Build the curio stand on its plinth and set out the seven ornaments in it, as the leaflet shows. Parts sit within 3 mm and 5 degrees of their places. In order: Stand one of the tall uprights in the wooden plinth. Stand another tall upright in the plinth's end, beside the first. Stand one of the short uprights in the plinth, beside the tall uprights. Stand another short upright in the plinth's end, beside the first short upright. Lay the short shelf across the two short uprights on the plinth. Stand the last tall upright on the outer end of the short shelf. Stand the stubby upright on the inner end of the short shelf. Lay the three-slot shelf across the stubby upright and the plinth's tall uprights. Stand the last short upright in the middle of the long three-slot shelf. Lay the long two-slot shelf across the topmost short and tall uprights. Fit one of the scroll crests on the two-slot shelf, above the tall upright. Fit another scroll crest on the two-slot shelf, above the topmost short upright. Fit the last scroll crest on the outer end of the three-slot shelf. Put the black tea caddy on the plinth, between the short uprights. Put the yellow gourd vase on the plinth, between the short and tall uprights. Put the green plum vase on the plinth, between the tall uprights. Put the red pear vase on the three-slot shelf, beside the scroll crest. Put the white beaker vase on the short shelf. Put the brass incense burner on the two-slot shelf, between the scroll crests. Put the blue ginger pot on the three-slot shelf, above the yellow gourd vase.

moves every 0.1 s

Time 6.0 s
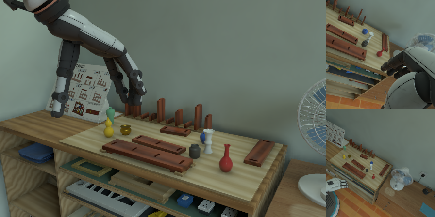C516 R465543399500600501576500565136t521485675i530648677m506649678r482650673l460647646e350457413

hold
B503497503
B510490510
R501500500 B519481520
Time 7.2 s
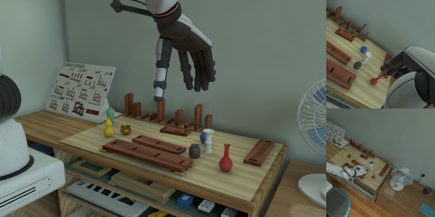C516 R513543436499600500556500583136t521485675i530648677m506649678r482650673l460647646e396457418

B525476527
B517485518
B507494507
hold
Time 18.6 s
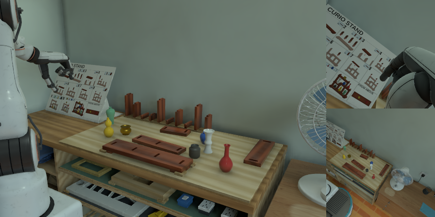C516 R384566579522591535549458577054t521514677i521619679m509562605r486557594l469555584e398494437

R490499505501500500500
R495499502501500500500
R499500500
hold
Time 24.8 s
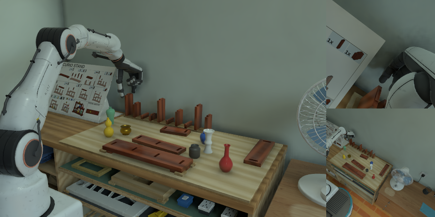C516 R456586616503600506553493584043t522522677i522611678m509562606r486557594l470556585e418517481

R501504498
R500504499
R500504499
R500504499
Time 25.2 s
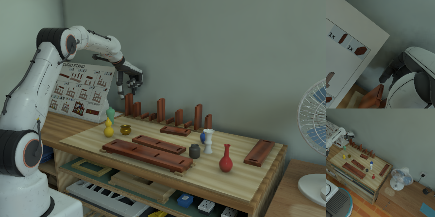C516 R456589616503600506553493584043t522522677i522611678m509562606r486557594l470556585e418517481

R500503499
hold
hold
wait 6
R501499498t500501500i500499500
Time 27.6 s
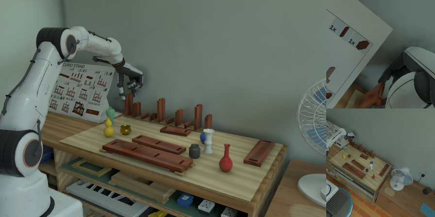C516 R456591616503600506553493585032t521530677i522604678m509562605r486557594l470556585e419517481

Rt503531492i503472493m500500495l501500496
Rt503533491i504469491r500500496
Rt503534491i504467491m500500495r500500496l501501496
Rm500500496r500500496
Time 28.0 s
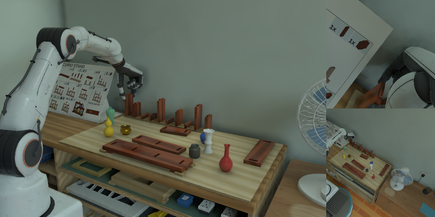C516 R456591616503600506553493585029t521532676i522603678m509562599r486557589l470556580e419517481

Rm500500496r500501496l501501497
Rm500500496r500501496l500501497
R500497499m500500496r500501496l500501497
R500496499m500500496r499501496l500501497
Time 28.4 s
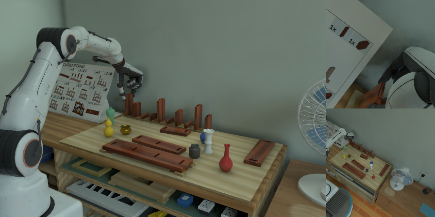C516 R456591616503600506553493585029t521532676i521603678m509562594r486558584l470558576e419517481

R500495499m500501496r499501497l500501497
R500494499
R500493499m500502498r500502498l500501498
R500493498
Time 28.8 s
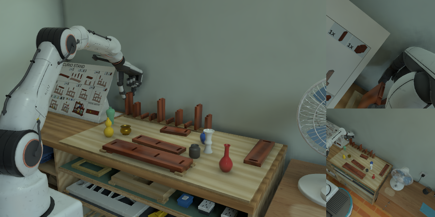C516 R456589616503600506553493585029t521532676i521603678m509563590r486559581l469559573e418517481

R500494498
Rr499502499
R500497498
hold
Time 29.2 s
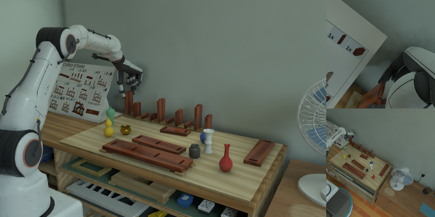C516 R456587616503600506553493585030t521532676i521603678m509564589r485561579l469559572e418517481

hold
hold
R500494499
R500486498
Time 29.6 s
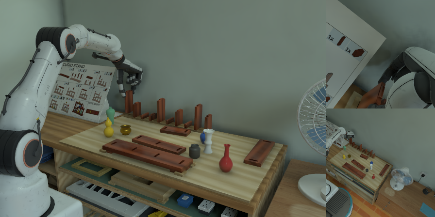C516 R456586616503600506553493585030t521532676i521603678m509564589r485561579l469559572e418517480

R499476497
R499469495500499500500
R501466492
R504465487
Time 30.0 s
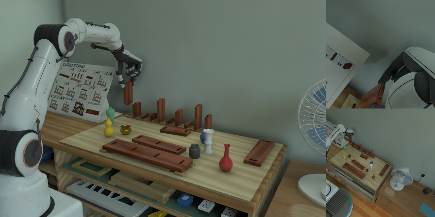C516 R456573613504600506552493585030t521532676i521603678m509564589r485561579l469559572e418515478

R506472478
R509481470
R513491462
R515498457
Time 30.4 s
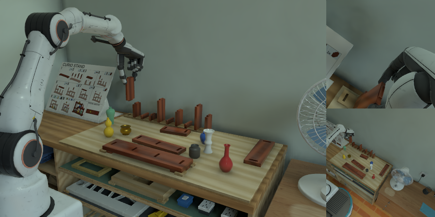C516 R460567600504600507552492585030t521532676i521603678m509564589r485561579l469559572e418507468

R516501455
R516500455
R515498455
R515498455
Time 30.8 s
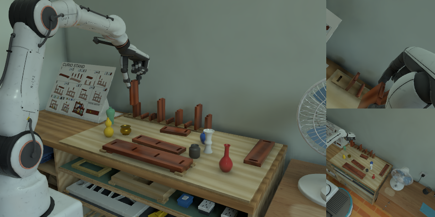C516 R467567581504600507552492585030t521532676i521603678m509564589r485561579l469559572e416498451

R515498457
R516499457
R515500457
R515500456
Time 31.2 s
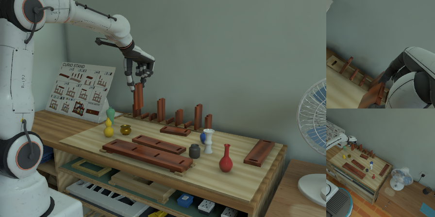C516 R474567562504600507552492585030t521532676i521603678m509564589r485561579l469559572e413494437

R514499456
R514498457
R514498456
R514498456
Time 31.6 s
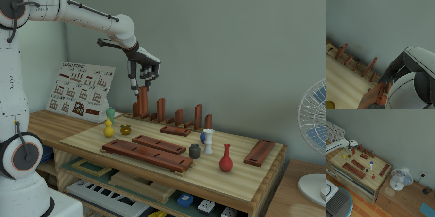C516 R480567544504600507552492585030t521532676i521603678m509564589r485561579l469559572e408492425

R515498456
R516499456
R515499456
R514500456
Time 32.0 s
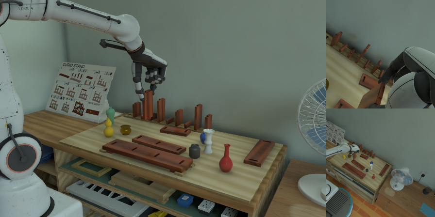C516 R486567525504600508552492585030t521532676i521603678m509564589r485561579l469559572e401492417

R515500456498501500500
R516499456
R515499457
R515500457
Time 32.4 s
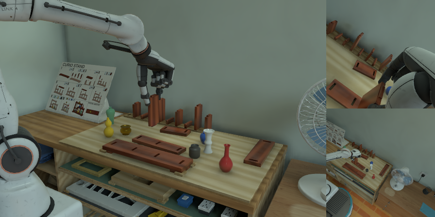C516 R493567506504600507553492585030t521532676i521603678m509564589r485561579l469559572e394493413

R514504458
R512509460
R507519462
R503526467
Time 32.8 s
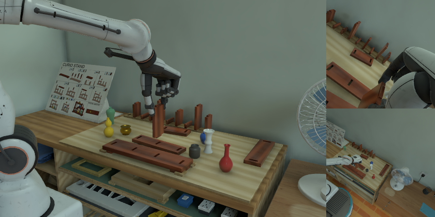C516 R497573489504600507553492585030t521532676i521603678m509564589r485561579l469559572e389494413

R500528476
R499526486499500500500
R499520494t502534490
R500514497
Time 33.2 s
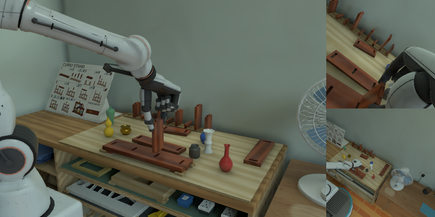C516 R497583483504600506552493585030t521532676i521603678m509564589r485561579l469559572e388494414

R500506499
R500501500
hold
hold
hold
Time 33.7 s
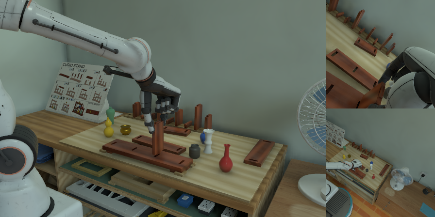C516 R497584483504600506552493585029t521532676i521603678m509564589r485561579l469559572e388494415

hold
R500500501
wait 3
R499500500
R498501499
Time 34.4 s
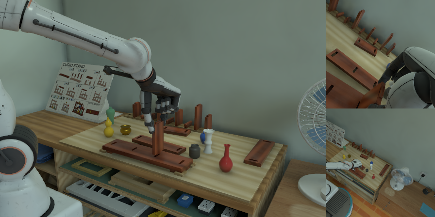C516 R497584484504600506552493585029t521532676i521603678m509564589r485561579l469559572e389494415

R497502498500501500500
R498502499
R500502500
R500502499
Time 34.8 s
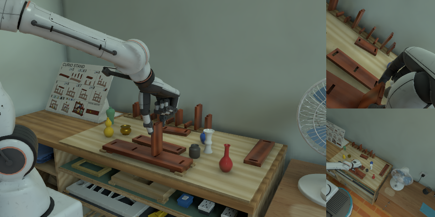C516 R496585483504600506553493584029t521532676i521603678m509564589r485561579l469559572e388494414

R500502499
R500502499
R500502500
R500502500
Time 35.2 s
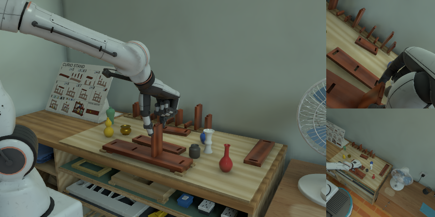C516 R496586483504600506553493584029t521533676i521603678m509564589r485561579l469559572e388494414

R500502501
R500502500
R500502500
R500503500
R500504500
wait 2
R500500500
hold
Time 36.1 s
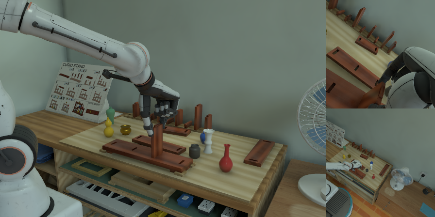C516 R496587483504600506553493584029t521533676i521603678m509564589r485561579l469559572e388494414

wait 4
Rt501517497i502483497
Rt500499500i500499500
Ri500501500
Rt500499500i500501500
Rt500499500i500502500
Rt500498500i500502500
Rt500491500i500507500m500499506r500498505l501498505
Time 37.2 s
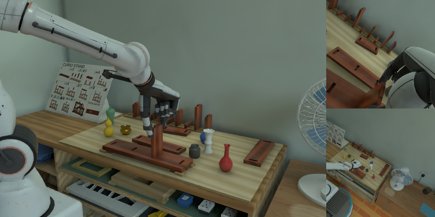C516 R496587483504600506553493584034t521529677i521606678m509564589r485561579l469559572e388494415

Rt501492500m500499508
Rt501495500i501503500m500500508r500497509l501497508
Ri500499500m500500508r500499506l500499505
Rm500499507r500500505l500500504
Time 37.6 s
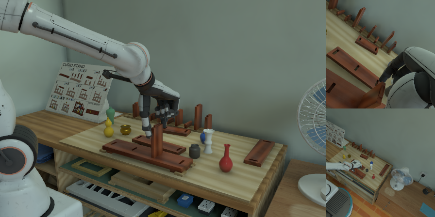C516 R496587483504600506553493584044t522522677i521611678m509563599r485558589l469556580e388494414

Ri500499500m500499506r500500503l500500502
Rr500500503l501500502
Rl501500502
Rr500499502l501500502
R500497500l500499502
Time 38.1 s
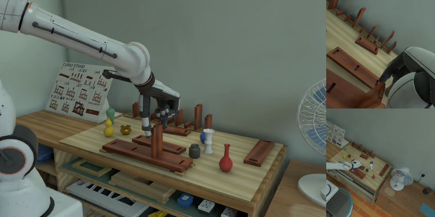C516 R496587483504600506553493584043t522522677i521611678m509562605r485558593l470556583e388494415

R500491500
R500483500
R500476499
R501473503
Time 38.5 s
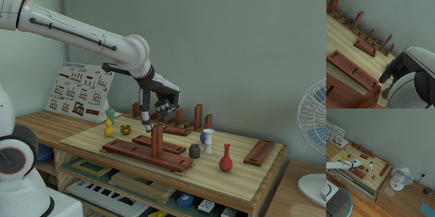C516 R496581483504600506553493584043t522522677i521611678m509562605r486557593l469555585e386495414

R505474509
R511481519
R516493529
R519501535
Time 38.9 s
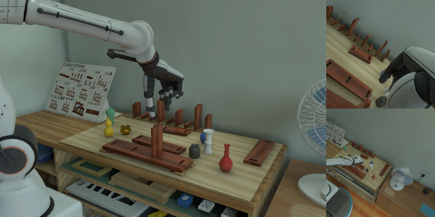C516 R500573491504600505553493584043t522522677i521611678m509562605r486557593l469555585e392493415

R521502536
R521501535
R521501537
R521502538
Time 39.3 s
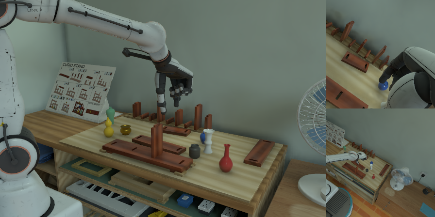C516 R509573507503600505553495585043t522522677i521611678m509562605r486557593l469555585e407492422

R521502538
R521501538
R521501537
R521500538
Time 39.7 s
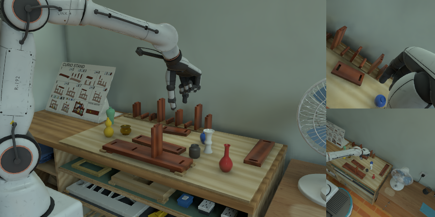C516 R519574523503600505553495585043t522522677i521611678m509562605r486557593l469555585e420494432

R521500537
R521499536
R521500537
R521501537502500499500
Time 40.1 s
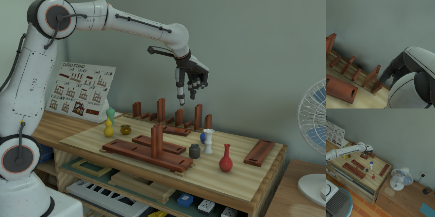C516 R528574540503600505553495584043t522522677i521611678m509562605r486557593l469555585e433500443

R521502536
R521502536
R521502536
R517505530
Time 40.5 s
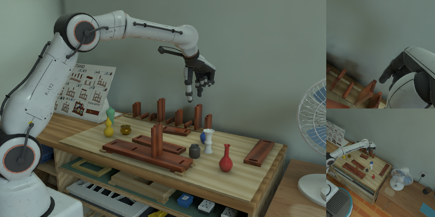C516 R537575556503600505553494585043t522522677i521611678m509562605r486557593l469555585e444509455

R511512519
R506514510
R502512504
R500507501
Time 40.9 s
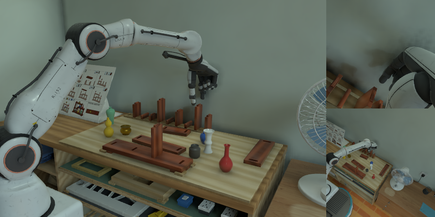C516 R541581562503600505553494585043t522522677i521611678m509562605r486557593l469555585e448514459

R499503500
hold
hold
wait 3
R499498498
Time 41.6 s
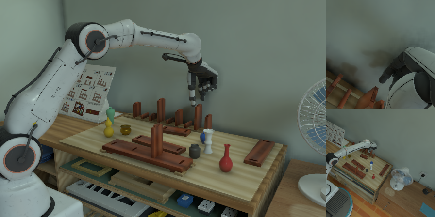C516 R540582562504600506553493584043t522522677i521611678m509562605r486557593l469555585e448513459

hold
hold
hold
R500502500
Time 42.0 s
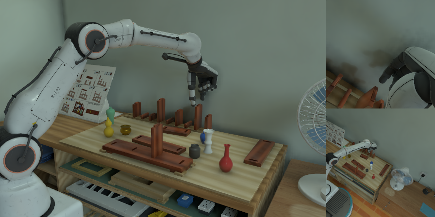C516 R540582562504600506553493584043t522522677i521611678m509562605r486557593l469555585e448513459

R500504500t500501500
R501507501
R502509501
R501510500
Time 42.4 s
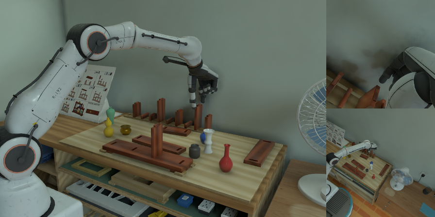C516 R541586562503600506553493584042t522523677i521611678m509562605r486557593l469555585e449514460

R500510499
R499510499
R499510500
R499508500
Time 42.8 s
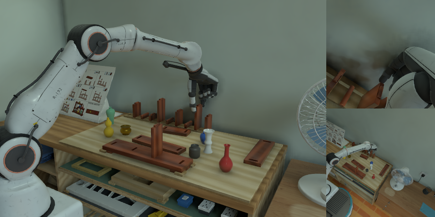C516 R541590563504600506553493584042t522523677i521611678m509562605r486557593l469555585e449515460

R499505500
hold
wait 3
Rt500503500i500497500
Rt500506500i500495500
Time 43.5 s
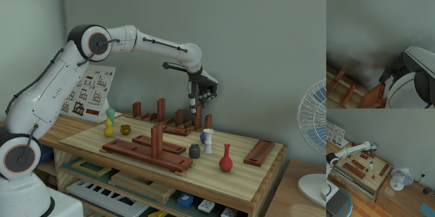C516 R541591563504600506553493584041t522523677i521610678m509562605r486557593l469555585e449515460

Ri500495500
Rt500505500i500495500
Rt500504500i500495500
Rt500504500i500495500
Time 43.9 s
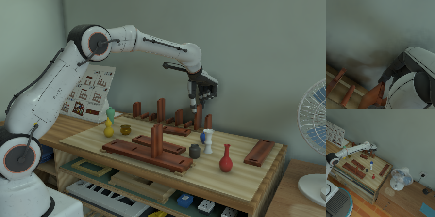C516 R541591563504600506553493584032t522530677i521604678m509562605r486557593l469555585e449515460

Rt500505499i500494499
Rt501517496i502482496m500500497r500501497l501501497
Rt502529492i504471492m500500495r500500496l501501496
Rt503533491i504468491r500500496
Rt503533491i504468491m500500495r500500496l501501496
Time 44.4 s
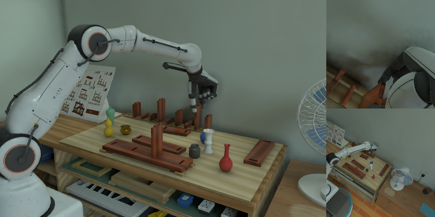C516 R541591563504600506553493584029t522532676i522602678m509562600r486557589l470556581e449515460

Rm500500496r500501496
Rm500500496r500501496l501501497
Rm500500496r500501496l500501497
Rm500500496r500501496l500500497
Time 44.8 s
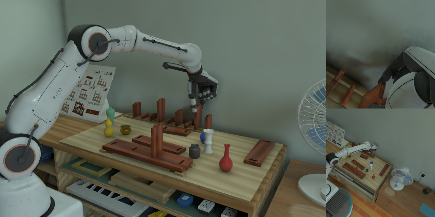C516 R541591563504600506553493584029t522532676i522602678m509562595r486558584l470558576e449515460

R499498499m500500496r500501496l500501497
R499494499m500501496r500501496l500501497
R500489499
R500483498m500501498r500502498l500501498
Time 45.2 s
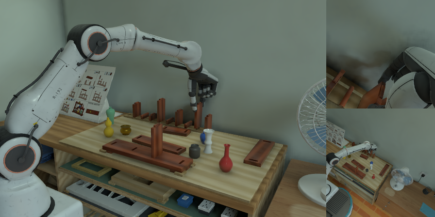C516 R541588563504600506553493584030t522532676i522602678m509563590r486559580l469559573e449515460

R499477498
R498470498
R497465497
R496464493
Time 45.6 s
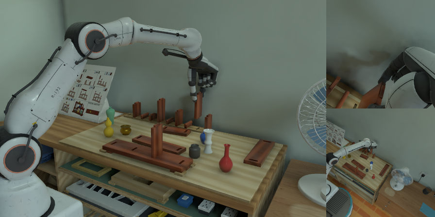C516 R541575562504600507553492584030t522532676i522602678m509564589r486561580l469560572e448513459

R496467487
R495474479
R493483471
R491492464
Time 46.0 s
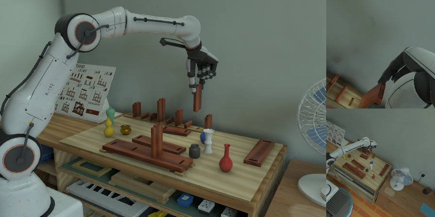C516 R538566552504600507553492584030t522532676i522602678m509564589r486561580l469560572e443508453

R490497459
R489499457
R489500458
R490500458499499501500
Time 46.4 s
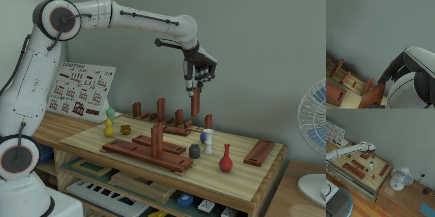C516 R534566534504600507553492584030t522532676i522602678m509564589r486561580l469560572e434500441

R490500457
R490500456
R490499456
R490500458
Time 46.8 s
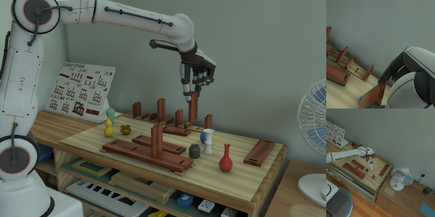C516 R530566515504600507553491585030t522532676i522602678m509564589r486561580l469560572e425495432

R490501457
R489501456
R488499456
R488499458
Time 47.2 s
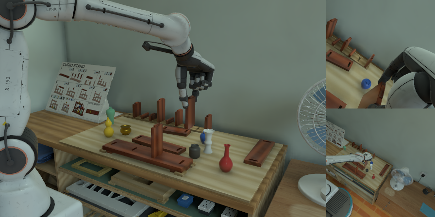C516 R525567497504600507553491585030t522532676i522602678m509564589r486561580l469560572e415493425

R489499457
R489500457
R489500458
R490504462
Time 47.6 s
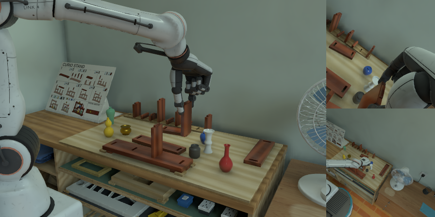C516 R520567478505600507553491585030t522532676i522602678m509564589r486561580l469560572e406492421

R492509467
R494519476
R496528485
R497531493
